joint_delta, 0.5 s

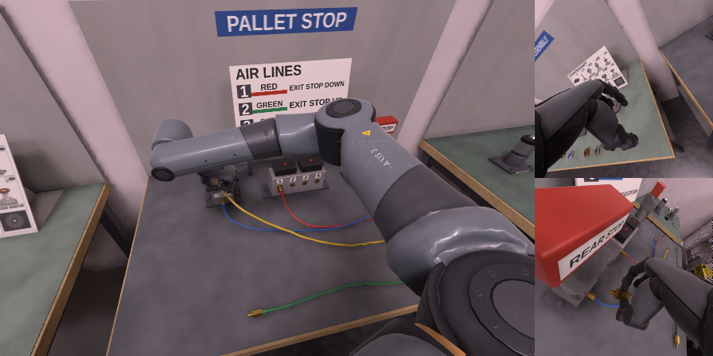R joints 83 41 -87 87 81 -104 166, 614 -149 137, 9 10 -99, -22 -97 -11, 4, tips 17 31 107, 25 57 109, 6 45 64, -14 43 56. L joints 44 141 -48 144 98 -32 38, 439 373 288, 0 0 -100, -100 -1 0, 38, tips 17 -9 123, 27 -84 125, 6 -44 75, -13 -40 67. Torso joints 707. Base. Head -28 42. Camera 124 -39 619, 66 -35 -67, -47 -88 0

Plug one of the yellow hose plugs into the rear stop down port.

R461441569402483438565496t502507496i500495498m500500500r500500500 L493498498501489506507501t500500500i500500500m500500500r500500500 T504 B500500500 E500500
